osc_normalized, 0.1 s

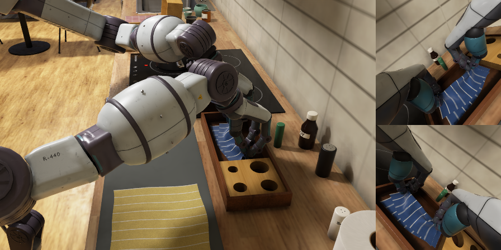R 819 128 951, 0 0 -100, 82 57 0, 0, tips 21 54 151, 31 65 154, 5 64 153. L 769 267 952, 0 0 -100, -100 -8 0, 0, tips 22 -50 152, 30 -67 155, 6 -63 153. Base. Camera 840 -619 1483, -19 82 -53, 97 23 0

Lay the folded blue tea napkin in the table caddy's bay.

[0.005, -0.001, -0.012, 0.000, 0.000, 0.000, 1.00, 0.000, 0.000, 0.000, 0.000, 0.000, 0.000, 0.000, 0.000, 0.000, 0.007, -0.003, -0.011, 0.000, 0.000, 0.000, 1.00, 0.000, 0.000, 0.000, 0.000, 0.000, 0.000, 0.000, 0.000, 0.000, 0.000, 0.000, 0.000]
